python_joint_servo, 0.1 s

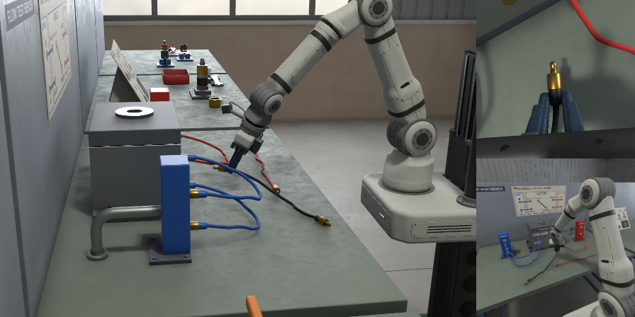R joints -9 19 117 -30 26 57, 594 38 61, 39 -16 -91, -38 -92 0, 15. Torso joints 426. Camera 784 1684 630, -12 -94 -31, -99 12 1
arm.servo_j([-0.162, 0.335, 2.034, -0.524, 0.449, 0.992])
arm.gripper.move(0.015)
torso.move(0.426)

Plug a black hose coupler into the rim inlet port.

arm.servo_j([-0.114, 0.371, 1.971, -0.356, 0.412, 0.647])
arm.gripper.move(0.000)
